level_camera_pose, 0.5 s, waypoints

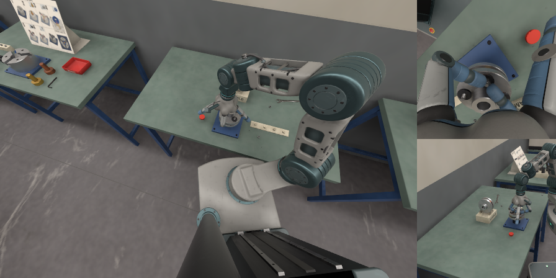R 76 591 391, 0 100 0, 18 0 98, 8, tips 0 -13 126, 120 0 141, 0 13 127, -120 0 141. Base. Camera 684, 0 91 42, 100 0 0
R519648348500600500518500598008t500500500i500500500m500500500r500500500 B500500500

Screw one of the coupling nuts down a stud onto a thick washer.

R519646348500600500511500599006t500501499i498500503r502500503
